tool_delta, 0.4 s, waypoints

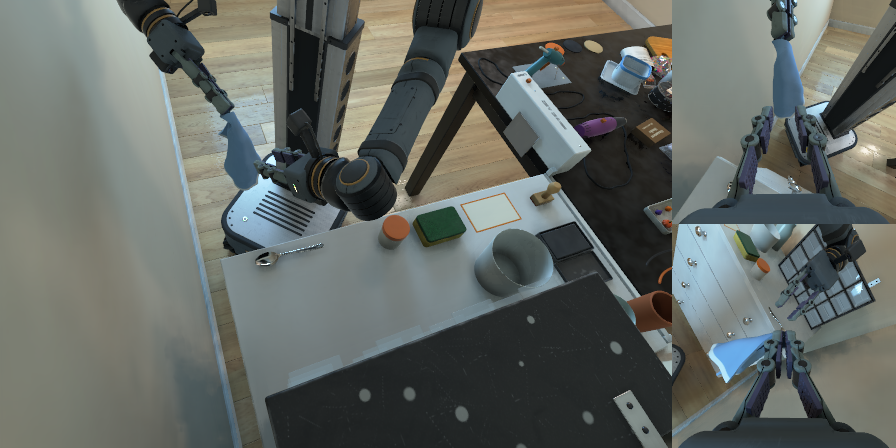R -142 468 484, 67 37 -65, -27 -70 -67, 3. L -47 504 390, -59 56 58, 70 0 72, 29. Camera 1450, 11 87 47, 99 -13 0

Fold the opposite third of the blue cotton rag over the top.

R498498489508497490502 L502503512502502498500
